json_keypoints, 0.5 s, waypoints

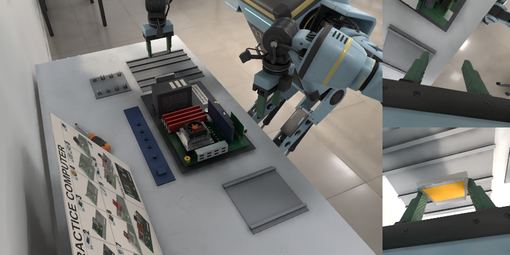R 470 -225 95, 0 -6 -100, 100 0 0, 69. L 345 348 181, 0 0 -100, -94 -35 0, 60. Base. Camera 811 910 732, -29 -69 -66, -92 40 -2
{"right": {"points": [469.5, -217.4, 215.3, 425.0, -224.7, 95.4, 514.3, -224.9, 95.5]}, "left": {"points": [345.3, 348.1, 300.8, 307.5, 334.0, 180.9, 382.2, 361.6, 180.6]}, "base": [0.0, 0.0, 0.000]}

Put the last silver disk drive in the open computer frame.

{"right": {"points": [495.7, -215.6, 217.4, 456.5, -154.3, 114.2, 534.9, -154.4, 114.2]}, "left": {"points": [345.1, 347.9, 300.6, 307.4, 333.9, 180.8, 382.1, 361.3, 180.5]}}
